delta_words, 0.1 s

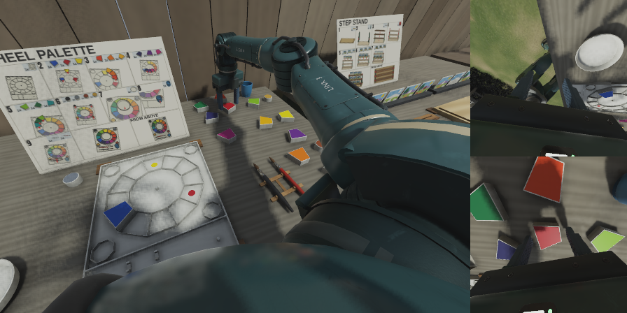R -26 355 646, 0 100 0, 78 0 62, 66. L -415 226 -86, 36 93 -12, 7 10 99, 58. Base. Head -39 46. Camera 383, 0 72 70, 100 0 0

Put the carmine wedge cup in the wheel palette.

R right 1 down 7 tipaway 0 B500500500 E501500
